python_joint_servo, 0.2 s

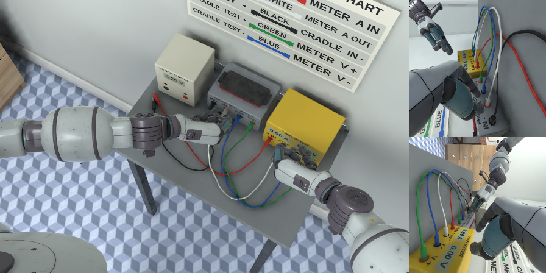R joints 103 66 -114 110 5 13 -2, 690 -191 154, 81 31 -50, -33 94 5, 16, tips 21 33 153, 23 83 155, 8 55 93. L joints 54 43 -63 110 11 -26 -25, 721 41 72, 87 -1 -50, -3 100 -7, 5, tips 21 -40 153, 24 -77 155, 8 -54 92. Torso joints 509. Base. Camera 156 -221 1290, 36 20 -91, 49 -87 0
right.servo_j([1.799, 1.147, -1.988, 1.919, 0.092, 0.231, -0.041])
right.gripper.move(0.016)
right.move_thumb(0.021, 0.033, 0.153)
right.move_index(0.023, 0.083, 0.155)
right.move_middle(0.008, 0.055, 0.093)
left.servo_j([0.945, 0.754, -1.097, 1.915, 0.196, -0.450, -0.444])
left.gripper.move(0.005)
left.move_thumb(0.021, -0.040, 0.153)
left.move_index(0.024, -0.077, 0.155)
left.move_middle(0.008, -0.054, 0.092)
torso.move(0.509)
base.move(0.000, 0.000, 0.000)

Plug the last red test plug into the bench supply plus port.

right.servo_j([1.800, 1.147, -1.989, 1.921, 0.092, 0.229, -0.040])
right.move_thumb(0.022, 0.033, 0.153)
right.move_index(0.022, 0.083, 0.155)
right.move_middle(0.009, 0.054, 0.093)
left.servo_j([0.900, 0.776, -1.052, 2.002, 0.155, -0.532, -0.416])
left.move_index(0.024, -0.076, 0.155)
left.move_middle(0.008, -0.054, 0.093)
